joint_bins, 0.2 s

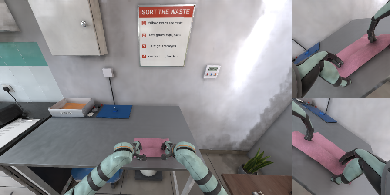R joints 18 19 -26 115 42 -96 73, 443 -93 36, 1 26 -96, 100 1 1, 44, tips 12 12 105, 18 68 105, 3 68 105. L joints 24 19 -37 113 39 -98 86, 438 48 35, 1 -26 -97, -100 -1 -1, 44, tips 12 -11 104, 18 -68 105, 3 -68 105. Torso joints 333. Base. Head 1 27. Camera 108 2 599, 87 2 -50, 2 -100 0

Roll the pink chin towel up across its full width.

127 128 127 124 129 130 127 140 128 128 128 128 128 128 128 128 128 128 127 128 124 131 128 127 140 128 128 128 128 128 128 128 128 128 128 128 128 128 128 128
